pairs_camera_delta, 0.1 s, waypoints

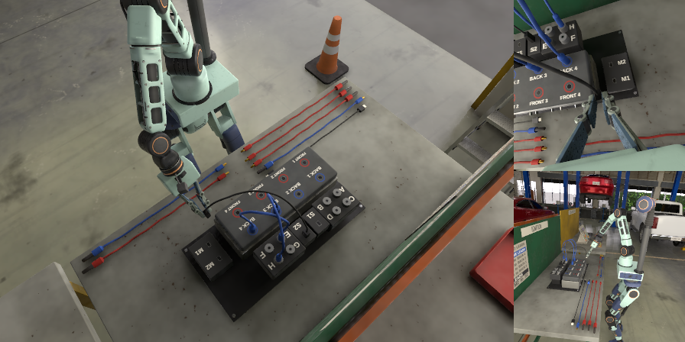R -169 119 1064, 35 69 63, -72 63 -29, 14. Base. Camera 1161, -1 -50 -87

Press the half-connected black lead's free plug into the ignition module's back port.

position x=+5 y=+44 z=-15 rotation rx=+0.3 ry=+0.0 rz=-0.4 grip=-7 | base forward=+0 left=+0 turn_left=+0.0
